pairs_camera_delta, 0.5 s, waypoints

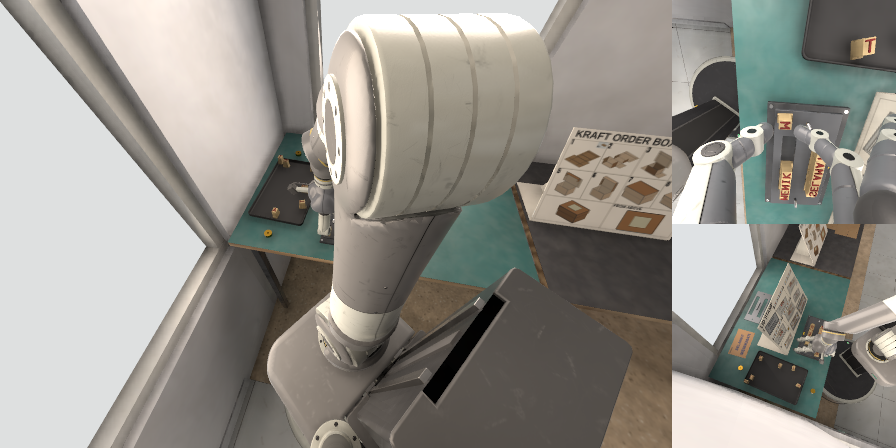R -24 -4 746, 0 59 81, 17 -80 58, 28, tips 0 -27 176, 30 125 157, 0 24 179, -30 125 157. Base. Head -42 54. Camera 678, 0 -59 -81

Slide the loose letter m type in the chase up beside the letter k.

position x=+0 y=+11 z=+19 rotation rx=+0.1 ry=-0.1 rz=-0.1 grip=+1 thumb thumb_x=+0 thumb_y=+0 thumb_z=+0 index index_x=+0 index_y=+0 index_z=+0 middle middle_x=+0 middle_y=+0 middle_z=+0 ring ring_x=+0 ring_y=+0 ring_z=+0 | base forward=+0 left=+0 turn_left=+0.0
